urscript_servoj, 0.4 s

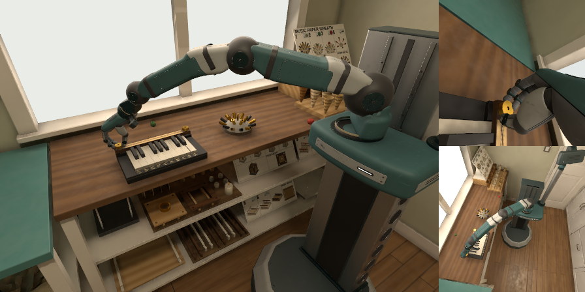R joints 43 70 47 24 -16, 633 -528 71, -8 -14 -99, 86 -51 0, 17, tips 14 31 123, 25 65 125, 6 62 124. Torso joints 648. Base. Camera 715 357 574, -42 -73 -54, -87 50 0
servoj([0.7515, 1.2259, 0.8290, 0.4213, -0.2705])
rq_move(211)
set_thumb([0.014, 0.031, 0.123])
set_index([0.025, 0.065, 0.125])
set_middle([0.006, 0.062, 0.124])
set_torso([0.648])
set_base([0.000, 0.000, 0.0000])

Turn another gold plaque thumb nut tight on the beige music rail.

servoj([0.7630, 1.2316, 0.8130, 0.4462, -0.0307])
rq_move(250)
set_thumb([0.020, 0.058, 0.112])
set_index([0.021, 0.048, 0.120])
set_middle([0.006, 0.051, 0.120])
set_base([0.000, 0.000, 0.0001])
